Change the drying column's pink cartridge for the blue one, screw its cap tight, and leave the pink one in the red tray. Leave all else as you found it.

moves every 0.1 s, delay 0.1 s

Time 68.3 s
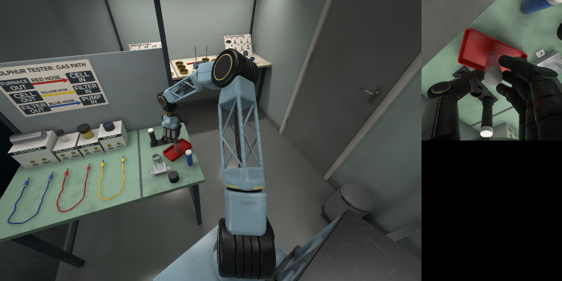C544 R445682449500600500465500406031t500475675i530520677m500529678r470521677e520555383

R501503499500502500500t500499500m500501500
R501502500500503500500i500501500r500501500
R500500500500503500500t500499500i500502500m500501500r500502500
R500498500500502500500t500499500
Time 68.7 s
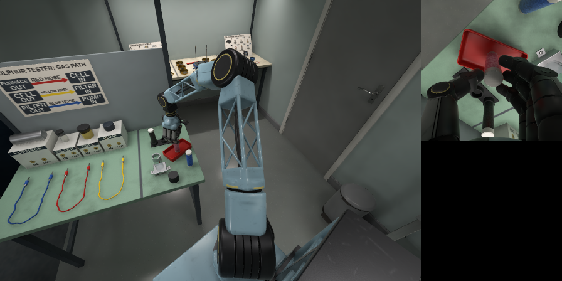C544 R445683449500600500461500408034t500473675i530521677m500530679r470521677e519555383

R500491500t500497500i500504500m500503500r500504500e503498498
R502483499500501500500t500492500i500509501m500506500r500509501e505494496
R505480495t500489500i500513501m500509499r500512501
R510482488500499500500t500488500i500515501m500510499r500514501
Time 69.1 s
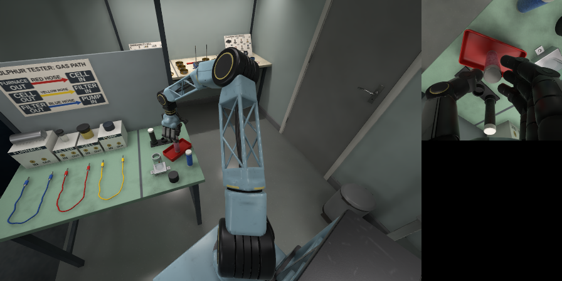C544 R445678449500600500460500409043t500468675i530527677m500535679r470527677e521552381

R517488479500498500500t500488501i500514501m500510500r500514501
R524495471500498500500t500488500i500512500m500510500r500513500
R529499464499498500500i500508500m500506500
R531499460499498500500t500495500m500502500
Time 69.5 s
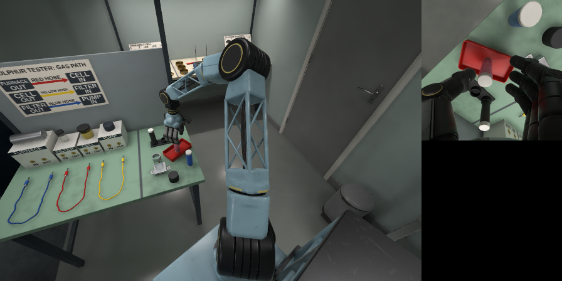C544 R453674439499600501462500407068t500455676i530543678m500546678r470544678e528542372

R530499461500498500500m500499500
R527501465500498499500m500499500
R521505474499498499500
R514508483e510497495
